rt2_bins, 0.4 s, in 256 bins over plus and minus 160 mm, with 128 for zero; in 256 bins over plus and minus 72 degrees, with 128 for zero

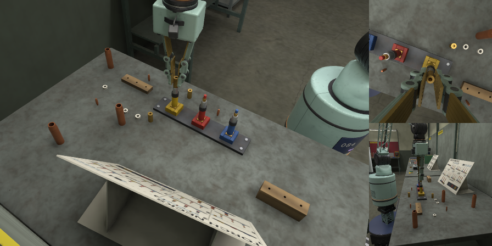R -78 -661 163, 0 0 -100, -53 -85 0, 16. Base. Camera 545 -819 699, -62 20 -76, 23 97 6

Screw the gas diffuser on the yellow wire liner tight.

0 128 127 128 128 128 64 255 128 128 128
